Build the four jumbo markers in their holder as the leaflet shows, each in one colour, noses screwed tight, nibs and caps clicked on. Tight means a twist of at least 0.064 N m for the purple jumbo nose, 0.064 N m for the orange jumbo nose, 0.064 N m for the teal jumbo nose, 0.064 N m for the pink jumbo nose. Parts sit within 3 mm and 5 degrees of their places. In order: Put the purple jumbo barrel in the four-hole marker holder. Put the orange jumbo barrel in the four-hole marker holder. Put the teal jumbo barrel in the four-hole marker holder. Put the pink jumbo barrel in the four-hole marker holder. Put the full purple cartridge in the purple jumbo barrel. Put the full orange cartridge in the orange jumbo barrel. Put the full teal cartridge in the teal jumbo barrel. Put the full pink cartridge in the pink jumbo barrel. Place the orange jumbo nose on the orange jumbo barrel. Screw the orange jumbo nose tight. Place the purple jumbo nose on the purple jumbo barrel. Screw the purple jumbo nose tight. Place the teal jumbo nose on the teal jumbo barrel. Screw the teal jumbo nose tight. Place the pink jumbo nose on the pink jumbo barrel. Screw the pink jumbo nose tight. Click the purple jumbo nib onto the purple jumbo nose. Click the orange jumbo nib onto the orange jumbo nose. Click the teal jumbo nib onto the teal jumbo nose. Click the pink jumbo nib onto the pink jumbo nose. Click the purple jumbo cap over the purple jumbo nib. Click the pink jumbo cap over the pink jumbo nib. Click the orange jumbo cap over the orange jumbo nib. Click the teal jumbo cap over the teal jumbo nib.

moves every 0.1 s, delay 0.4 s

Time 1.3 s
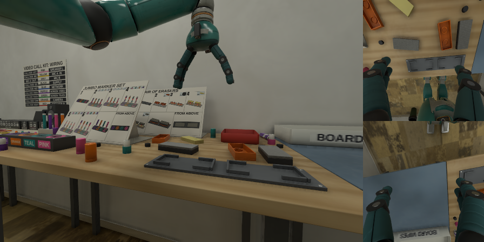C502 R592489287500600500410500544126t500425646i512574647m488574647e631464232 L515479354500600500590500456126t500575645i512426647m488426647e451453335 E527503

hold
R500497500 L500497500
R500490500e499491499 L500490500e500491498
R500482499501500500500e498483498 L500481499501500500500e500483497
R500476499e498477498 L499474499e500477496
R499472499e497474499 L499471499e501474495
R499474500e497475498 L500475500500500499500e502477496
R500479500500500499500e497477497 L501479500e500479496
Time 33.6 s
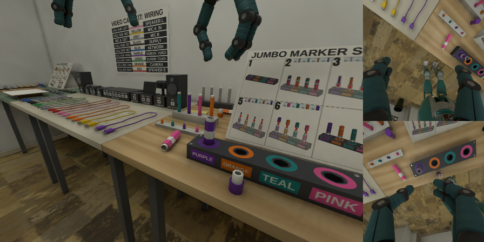C519 R520494328500600500566500425039t500471645i512528646m488528646e583434289 L457477342500600500600500501126t500575645i512426647m488426647e413448290 E500520

B515511427
B516511424
B517511421
B517512420
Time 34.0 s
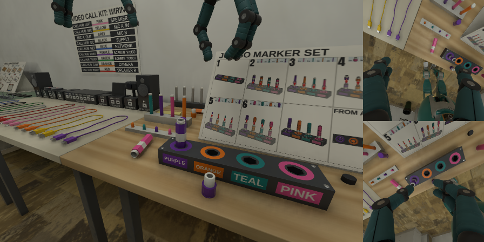C519 R520494328500600500566500425039t500471645i512528646m488528646e583434289 L457477342500600500600500501126t500575645i512426647m488426647e413448290 E500520

B517512419
B517512420
B516511422
B516511425
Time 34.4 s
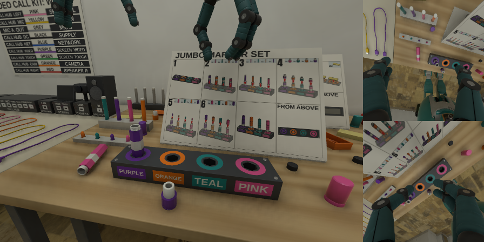C519 R520494328500600500566500425039t500471645i512528646m488528646e584434289 L457477342500600500600500501126t500575645i512426647m488426647e413448290 E500520

B515510429
B514510434
B512509440
B511508446
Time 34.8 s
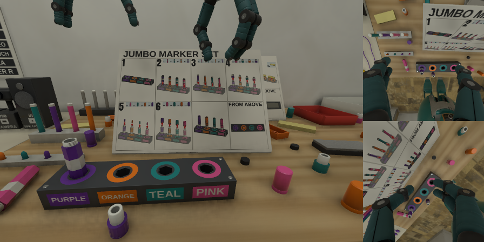C519 R520494328500600500566500425039t500471645i512528646m488528646e584434289 L457477342500600500600500501126t500575645i512426647m488426647e413448290 E500520

B510507453
B508506461
B506505469
B504503478
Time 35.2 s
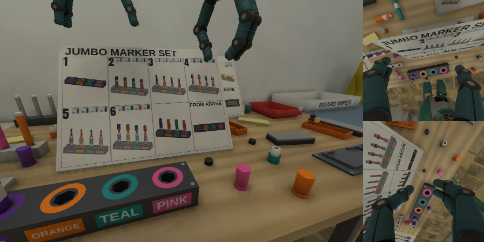C519 R520494328500600500566500425039t500471645i512528646m488528646e583434289 L457477342500600500600500501126t500575645i512426647m488426647e413448290 E500520

B503502487
hold
hold
R500500500
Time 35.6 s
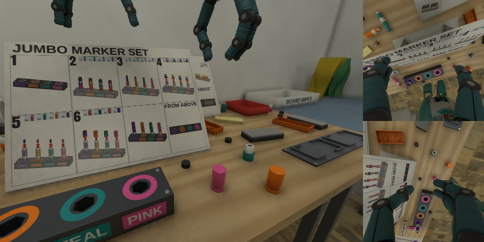C519 R520494328500600500566500425039t500471645i512528646m488528646e583434288 L457477342500600500600500501126t500575645i512426647m488426647e413448290 E500520

hold
hold
hold
E504500
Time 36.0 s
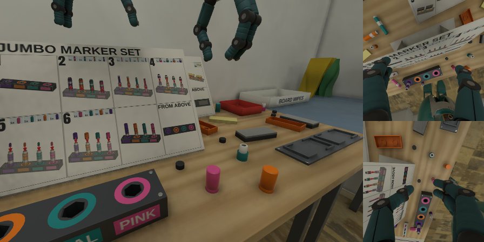C519 R520494328500600500566500425039t500471645i512528646m488528646e583434289 L457477342500600500600500501126t500575645i512426647m488426647e413448290 E500520

E523503
E554506
E587511
E609513
E615514
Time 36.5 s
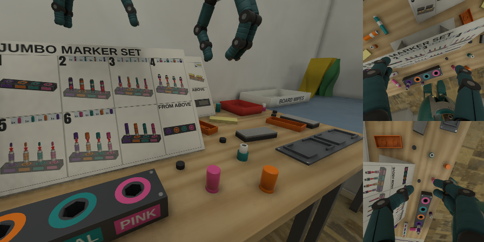C519 R520494328500600500566500425039t500471645i512528646m488528646e584434288 L458477343500600500600500500126t500575645i512426647m488426647e413448290 E500520

E602512
E573509
hold
hold
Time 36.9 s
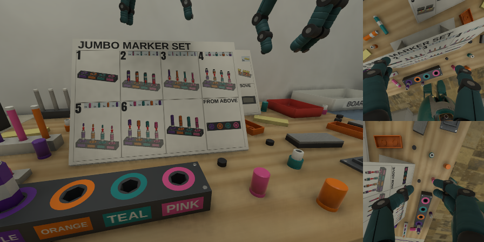C521 R550493317501600500540500408039t500471645i512528646m488528646e598433261 L495476351500600500595500470126t500575645i512426647m488426647e437448315 E518522

hold
hold
hold
hold
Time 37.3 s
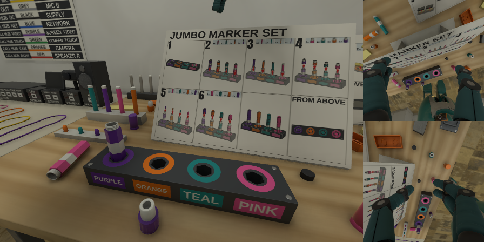C524 R579492295501600500504500400039t500471645i512528646m488528646e604432224 L539475345500600500578500438126t500575645i512426647m488426647e472447332 E539524

hold
L499494502500502500500t500492500i500509500m500509500e498492498
L498489505500504500500t500488500i500512500m500512500e499486497
L496487511501505500500t500489500i500511500m500511500e497484496
L493490518501506500500t500491500i500511500m500511500e496486497
L488492529501509499500t500493500i500511500m500511500e490483497
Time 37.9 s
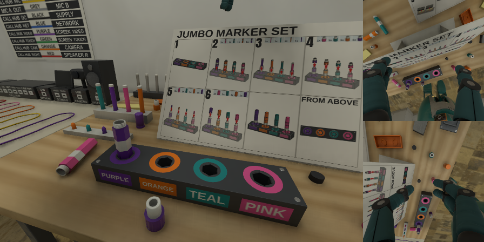C524 R580492293501600500502500400039t500471645i512528646m488528646e604432222 L542475344500600500577500436126t500575645i512426647m488426647e474446333 E540525

L481502540501512500500t500494500i500511500m500511500e489487499
L477507543502513500500t500494500i500511500m500511500e487495502
L475514542502513500500t500494500i500511500m500511500
L474520541502514500500t500493500i500511500m500511500
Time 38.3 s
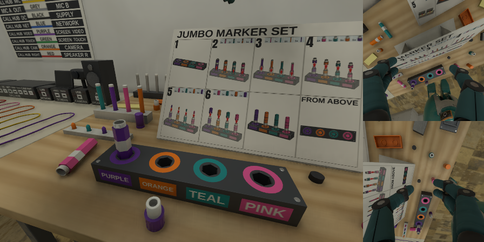C524 R580492293501600500502500400039t500471645i512528646m488528646e603432222 L540470349500600501572500431104t500562646i512440647m488440647e473440331 E540525

L474522539502514500500t500492500i500511500m500511500
L474526536502514500500t500491500i500512500m500512500
L474529535502514500500t500491500i500512500m500512500
L473531533502513501500t500491500i500505500m500505500
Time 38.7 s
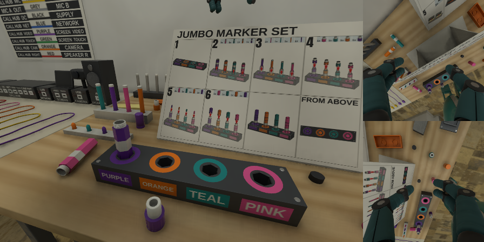C524 R580492293500600500502500400039t500471645i512528646m488528646e604432222 L530473367500600503558502418083t500554646i512454647m488454647e467438332 E540525

L473533531502513501500t500490500i500505500m500505500
L473535529502514500500t500489500
L473536526502514500500t500497499i500504499m500504499
L473538521502513501500t500490497i500510497m500510497
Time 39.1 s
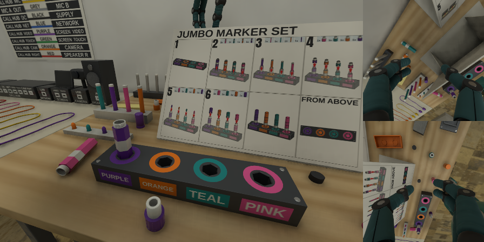C524 R580492293501600500502500400039t500471645i512528646m488528646e604432222 L519484383501600505539504408059t500544646i512468647m488468647e462444335 E540525

L475541516502514501500t500497499i500502499m500502499
L477544511502514501500t500490498i500505499m500505499
L479546508502513501500t500500501i500496501m500496501
L483549506502513501500i500496501m500496501
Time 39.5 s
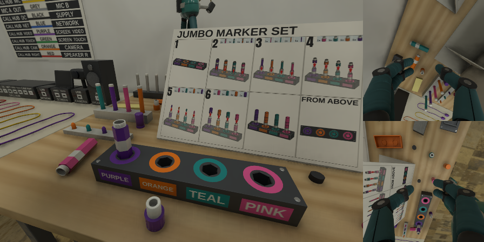C524 R580492293501600500502500400039t500471645i512528646m488528646e604432222 L506499396502600507519506402043t500533646i512472647m488472647e456452337 E540525

L487549504502513501500
L492542501501512501500
L497532500501509500500
L500520499
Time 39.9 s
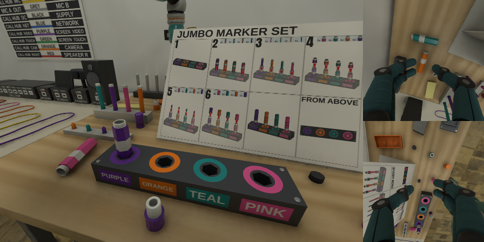C524 R580492293501600500502500400039t500471645i512528646m488528646e604432222 L496518402502600509499509400031t500526644i512477645m488477645e448460339 E540525

L501511499500501500500
hold
hold
L500500500
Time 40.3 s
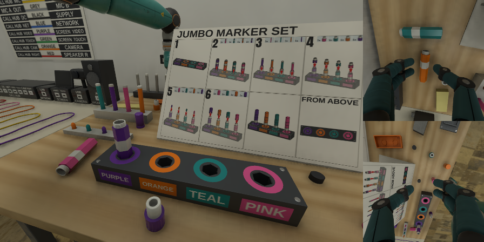C524 R580492293501600500502500400039t500471645i512528646m488528646e604432222 L492537403502599511481511402038t500528645i512473646m488473646e445468339 E540525

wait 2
L498506501501501500500
L497512502
L497516502
L499517502
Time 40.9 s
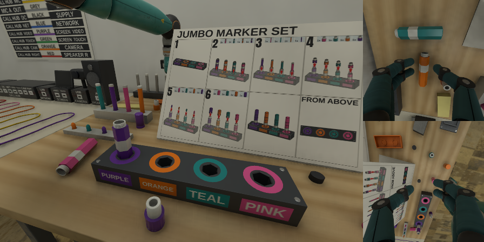C524 R580492293501600500502500400039t500471645i512528646m488528646e604432222 L492540402502599511480511403038t500528645i512473646m488473646e445470339 E540525

L499514502
L500509501
hold
L500504500
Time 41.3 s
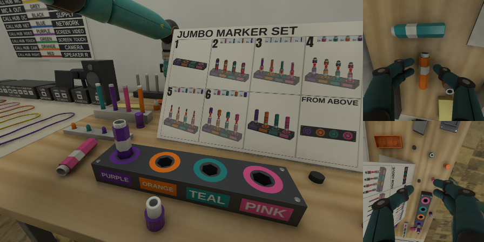C524 R580492293501600500502500400039t500471645i512528646m488528646e604432222 L492544403502599511479512403038t500528645i512473646m488473646e445472339 E540525

hold
Lt500500501
hold
hold
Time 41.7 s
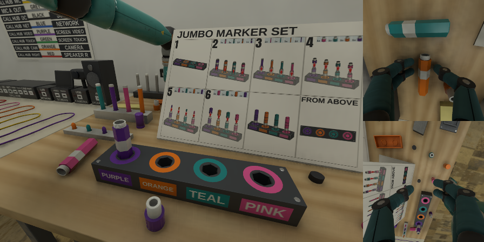C524 R580492293501600500502500400039t500471645i512528646m488528646e604432222 L491548404502599511479512403038t500528645i512473646m488473646e446474339 E540525

Lt500493500i500508500m500508500
Lt500489500i500511500m500511500
Lt500488500i500511500m500511500
Lt500497500i500501500m500501500
L500503501t500498499i500502499m500501499
Lt500495498i500504498m500504498
Lt500493497i500506498m500506498
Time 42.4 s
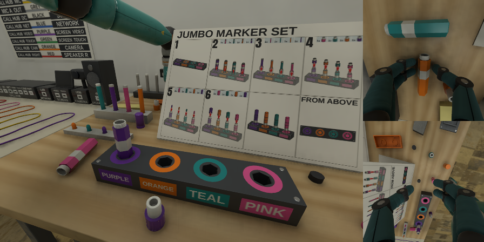C524 R580492293501600500502500400039t500471645i512528646m488528646e604432223 L491548403502599511479511403027t500523645i512479646m488479646e446474339 E540525

hold
L500499500t500493498i500506498m500506498
L500492499i500507498
L497484499501498500500
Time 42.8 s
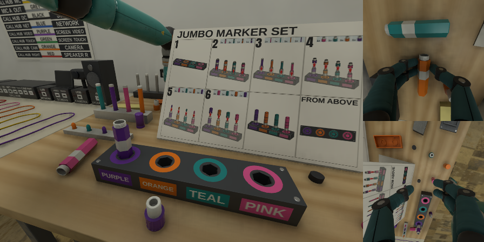C524 R580492293501600500502500400039t500471645i512528646m488528646e604432222 L491548404502599511479511403022t500520645i512481646m488481646e446474339 E540525

L492479497503495501500
L487477494505491502500
L483475491506487503500
L481473491508484503500
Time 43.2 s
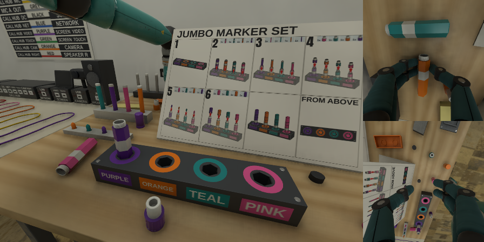C524 R580492293501600500502500400039t500471645i512528646m488528646e604432222 L491547403502599511479512403020t500519644i512482646m488482646e445473339 E540525

L481473492509484502500
L481474491508484501500
L482474490509485501500
L483473490509485501500
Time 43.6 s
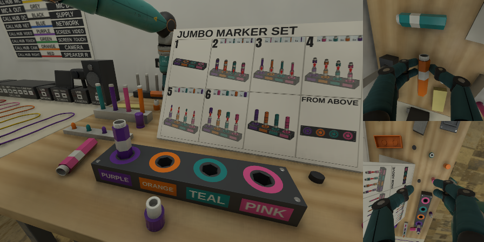C524 R580492293501600500502500400039t500471645i512528646m488528646e604432222 L486537401497598518492518402020t500519644i512482646m488482646e436466338 E540525

L484474489509485501500
L485473488510485500500
L486472487511485500500
L489472485511485499500
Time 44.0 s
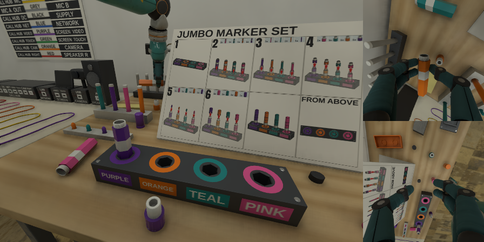C524 R580492293500600500502500400039t500471645i512528646m488528646e604432222 L478525397489595531514532406019t500519644i512482646m488482646e425458334 E540525

L493473483511485499500
L497477479511486499500
L501479475511487498500
L503483473512487498500
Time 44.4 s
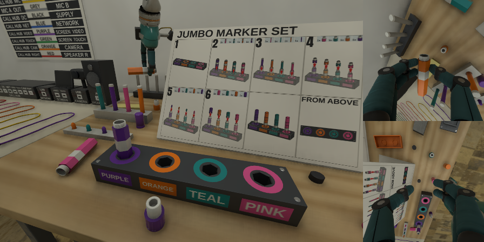C524 R580492293500600500502500400039t500471645i512528646m488528646e604432222 L471513392481589542535546418019t500519644i512482646m488482646e418452330 E540525

L506487471512486498500
L509491469513487497500
L511494468513488496500e515500506
L512497468512488496500e519500508
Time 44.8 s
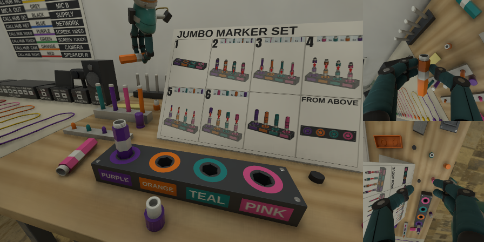C524 R580492293500600500502500400039t500471645i512528646m488528646e604432222 L469502383473581552551558436019t500519644i512482646m488482646e414449328 E540525

L510500471512489497500e522502510
L510503472511490497500e526492508
L511504472511491496500e531478505
Re499496499 L511502473512491496500e536469501
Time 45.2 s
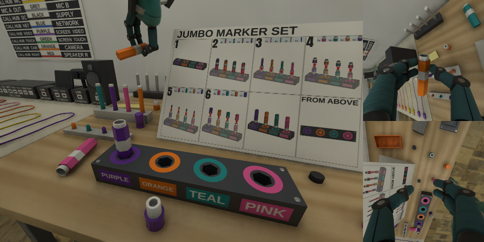C524 R580492293501600500502500400039t500471645i512528646m488528646e604432222 L472497370466571561565565460019t500519644i512482646m488482646e418449330 E540525

Re500500500 L510506470512491496500e544469499
Re501501500 L509507468513491495500e552471497
L509507467514490494500e557475493
L509510467515490494500e564484491
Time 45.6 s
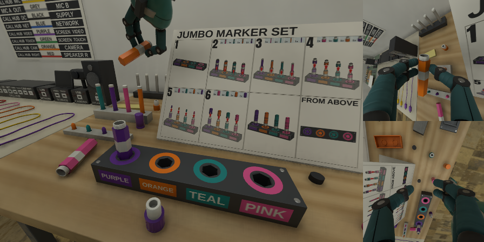C524 R580492293501600500502500400039t500471645i512528646m488528646e603432222 L477498357460561568573566482019t500519644i512482646m488482646e429445333 E540525

L509511469515491494500e563492489
L508510471515492493500e561499485
L508512470515493493500e561504482
L508515469515493493500e564508475
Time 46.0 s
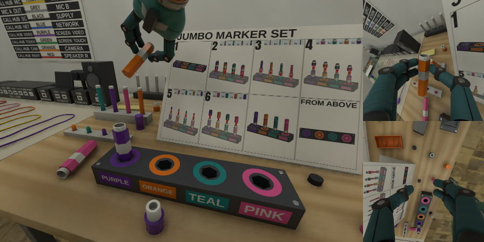C524 R580493293501600500502500400039t500471645i512528646m488528646e603432222 L481501344455550574578562506019t500519644i512482646m488482646e451433331 E540525

L509516470516494493500e563511470
L511513471516495492500e560508460
L511515470516495493500e557511455
L511514470516495493500e551513451
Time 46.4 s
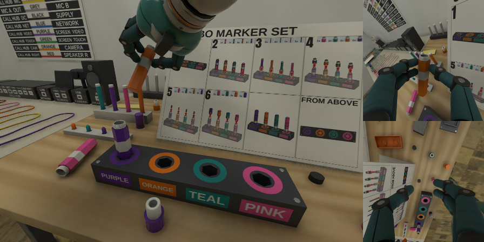C524 R580492293501600500502500400039t500471645i512528646m488528646e604432222 L485504330450536579582550528019t500519644i512482646m488482646e479431325 E540525

L510517471515496493500e545517449
L510515472516497492500e539516444
L510515471516497492500e533519441
L510518471516498493500e525528453
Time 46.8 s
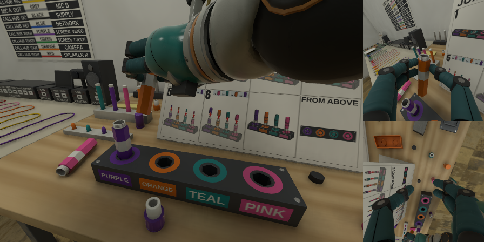C524 R580492293501600500502500400039t500471645i512528646m488528646e603432222 L489510317447521582583532546019t500519644i512482646m488482646e506436309 E540525

L507517479512499495500e515527472
L503513490505499497500
L501509497501500499500
L501505499
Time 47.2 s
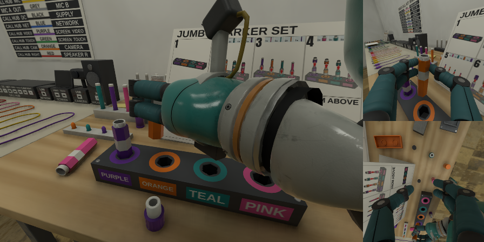C524 R580492293501600500502500400039t500471645i512528646m488528646e604432222 L493516305444506583583511555019t500519644i512482646m488482646e524443284 E540525

L500503499
L500501500
hold
hold
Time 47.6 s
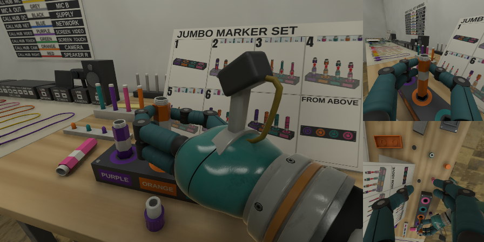C524 R580492293501600500502500400039t500471645i512528646m488528646e604432222 L496522299443500582582500557019t500519644i512482646m488482646e529452276 E540525

L500500500
hold
hold
hold
L499500501500501499500
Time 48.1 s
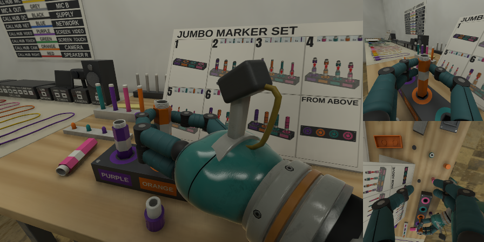C524 R580492293501600500502500400039t500471645i512528646m488528646e604432222 L496523299443500583583500557019t500519644i512482646m488482646e529453276 E540525

L499501501
L499503501
L500504500
L500505500
L500505500
L501504500
L501502500
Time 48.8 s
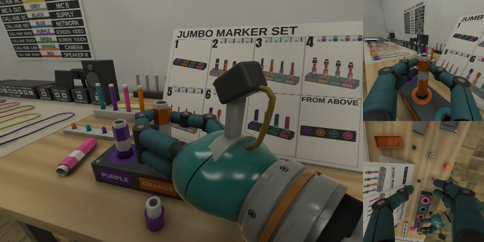C524 R580492293501600500502500400039t500471645i512528646m488528646e604432222 L495524299444500583583499556019t500519644i512482646m488482646e529453276 E540525

L500501500
hold
hold
L500506500
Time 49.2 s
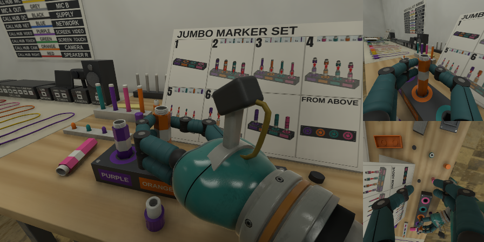C524 R580492293501600500502500400039t500471645i512528646m488528646e604432222 L495525299444500583583499556019t500519644i512482646m488482646e529455276 E540525

L500511500
L500513501
L500512501
L500510501
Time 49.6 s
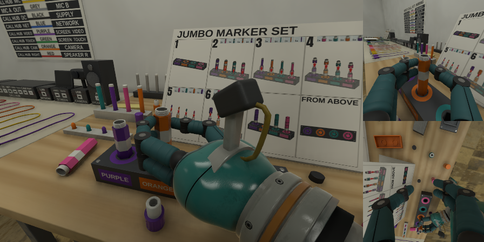C524 R580492293501600500502500400039t500471645i512528646m488528646e604432222 L495526299444500583583499556019t500519644i512482646m488482646e529455276 E540525

L501506501
L501503500
hold
L500500500
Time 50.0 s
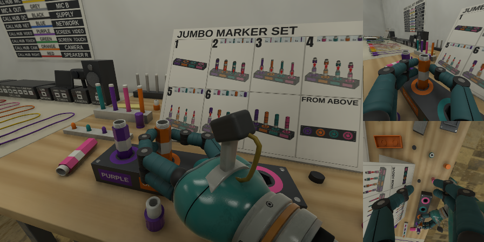C524 R580492293501600500502500400039t500471645i512528646m488528646e604432222 L495531299444500583583499556019t500519644i512482646m488482646e530460276 E540525

hold
Lt500496499i500505498m500505499
L500500499t500499500i500502500m500502500
L501500497t500501500i500499500m500499500
L505500492t500502500i500498500m500498500
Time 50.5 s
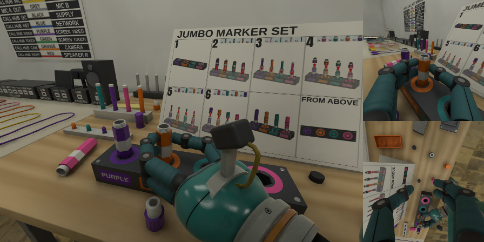C524 R580492293501600500502500400039t500471645i512528646m488528646e604432222 L496533299444501583583499556019t500519644i512483646m488482646e530462276 E540525

L508499488500500499500t500503500i500496500m500496500
L508497487498500498500t500504500i500494500m500495500
L506492488494500497500t500507500i500492500m500493500
L504478485484500490500
L503464483474500482500m500496500
